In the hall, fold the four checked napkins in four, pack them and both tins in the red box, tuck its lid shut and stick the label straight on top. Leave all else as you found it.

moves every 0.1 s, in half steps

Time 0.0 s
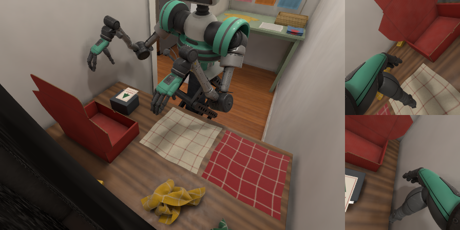C545 R409623465501600500426500432096t515488623i521606624m504606625r487607622l472604602e451632537 L495621388500600500574499567096t515512623i521394624m504394625r487393622l472396602e565638413

hold
B498503504
B493510513
B487519525
B481527536
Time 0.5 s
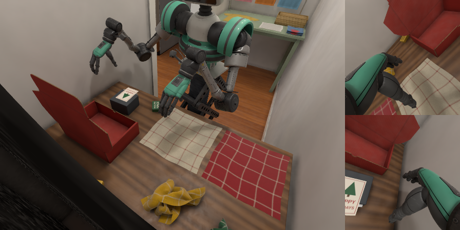C545 R416623457501600500430501429096t515488623i521606624m504606625r487607622l472604602e454632533 L506621384501600500571499571096t515512623i521394624m504394625r487393622l472396602e573638412

B476533545
B473537551
B472538553
B473536551
B476532546
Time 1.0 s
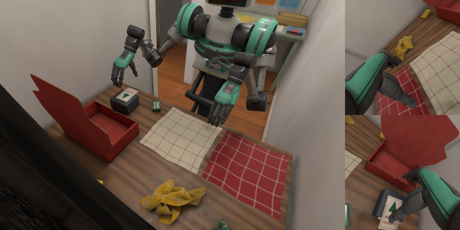C545 R452623430500600500444501417096t515488623i521606624m504606625r487607622l472604602e473632512 L553621375500600501557499582096t515512623i521394624m504394625r487393622l472396602e612638415

B481527537
B487519526
B494509513
hold
hold
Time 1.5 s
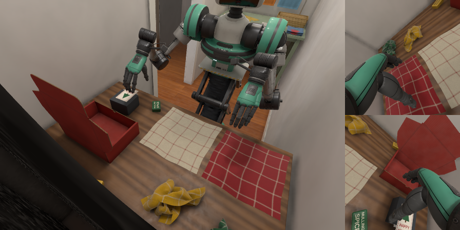C545 R464623422500600500449500414096t515488623i521606624m504606625r487607622l472604602e483632504 L569621374500600501551499586096t515512623i521394624m504394625r487393622l472396602e629638418

R512530489t500504501i500496501m500496500r500496500l500497502 L480528499t500496501i500504501m500504500r500505500l500503502
R537552477t500510501i500490501m500490500r500490500l500493504 L472556498t500490501i500510501m500510500r500510500l500507504
R546566471t500511501i500488501m500488500r500488500l500491504 L464570498t500489501i500512501m500512500r500512500l500509504
R540566473t500512500i500488500m500488500r500488500l501491504 L459570497t500487500i500512500m500512500r500512500l501510504
R537570472t500512500i500489500m500488500r500488500l501492503 L454570497t500488500i500511500m500512500r500512500l501508503
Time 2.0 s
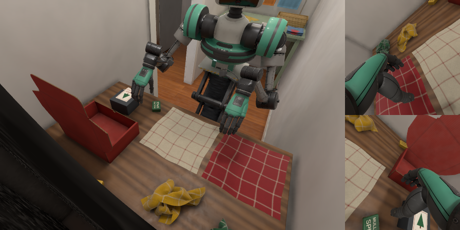C545 R473637416500600500449501414073t515503624i521590626m504591625r488591622l472594608e488637506 L560636373500600501551499586072t515497624i521410626m504409625r488409622l473407608e629642423

R537568472t500512500i500489500m500488500r500488500l500491502 L457570498t500488500i500511500m500512500r500512500l500509502
R540568473t500504500i500499500m500499500r500494500 L459568497t500496500i500501500m500501500r500506500l500506501
R541568474t501514499i500494500m500497500r500495500l500494500 L460570498t500486499i500506500m500503500r500505500l500506500
R540566473t500503500i500496500m500495500r500497500 L460568498t500497500i500504500m500505500l500504500
R540568473t500502500m500495500l500497500 L460568498t500499500m500505500
